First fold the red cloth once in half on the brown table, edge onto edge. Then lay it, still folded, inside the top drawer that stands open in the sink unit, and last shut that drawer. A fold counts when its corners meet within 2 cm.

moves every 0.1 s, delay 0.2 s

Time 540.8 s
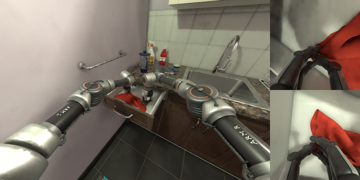C536 R528632390500600504401499516000t500491645i523496644m500507649r477496644e569559318 L484636437499593538487537408000t500504643i523506644m500489649r477505644e451566338 E509536

hold
hold
hold
hold
R500503500498500499500
R499506499497500498500
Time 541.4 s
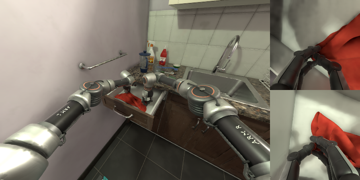C536 R528632389500600503401499516000t500491645i523496644m500507649r477496644e571558318 L484636437499593538487537408000t500504643i523506644m500489649r477505644e451566338 E509536

R498507499
R499506498499500499500
R500505499
R500504500
R500503501
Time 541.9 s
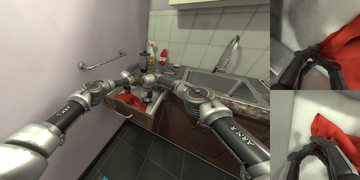C536 R527635388502600500401502516000t500491645i523496644m500507649r477496644e567561318 L484636437499593538487537408000t500504643i523506644m500489649r477505644e451566338 E509536

hold
hold
R501500500m500488495
Rt500506496i500506501m500494496r500506501
R502500500t500495499i500515502m500506498r500516503
R502499500t500486499i500520502m500512498r500520502
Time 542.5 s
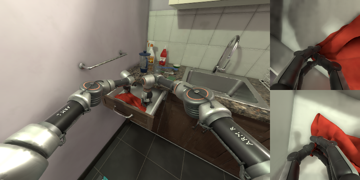C536 R527635388502600500401502516000t500491645i523496644m500507649r477496644e567561318 L484636437499593538487537408000t500504643i523506644m500489649r477505644e451566338 E509536

Rt500484500m500514498
R501499500t500488501i500515501m500512500r500515501
hold
R501500501m500503500
R500499501t500499500i500503500
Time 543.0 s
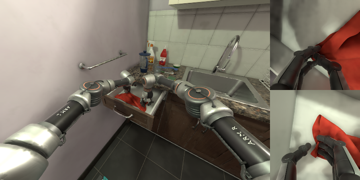C536 R528635388502600500401502516025t500478645i523517646m500521646r477518646e569560318 L484636437499593538487537408000t500504643i523506644m500489649r477505644e451566338 E509536

R499496501
R498493501
R497491501
R495488500
R494486500
